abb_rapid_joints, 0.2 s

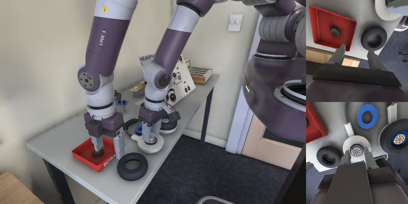R joints -42 50 28 74 -15 24 71, 416 103 54, 12 -3 -99, -27 -96 0, 44. L joints 7 47 23 83 -1 27 83, 489 243 79, 0 0 -100, -100 2 0, 68. Torso joints 778. Base. Camera 225 520 412, 36 -82 -45, -92 -39 -1
T_ROB_R: MoveAbsJ [-42.3,50.4,28.0,74.1,-14.7,24.0,71.0], vmax, fine, tool0;
T_ROB_R: g_MoveTo 43.6;
T_ROB_L: MoveAbsJ [6.8,47.1,23.3,82.9,-0.8,26.9,83.0], vmax, fine, tool0;
T_ROB_L: g_MoveTo 67.7;
Set_torso [777.9];
Set_base [0.0,0.0,0.0];

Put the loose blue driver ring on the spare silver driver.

T_ROB_R: MoveAbsJ [-39.9,44.9,29.3,79.6,-9.0,19.3,63.5], vmax, fine, tool0;
T_ROB_R: g_MoveTo 3.6;
T_ROB_L: MoveAbsJ [1.4,46.4,23.7,83.6,-0.4,26.3,88.0], vmax, fine, tool0;
Set_base [-0.1,0.1,0.0];
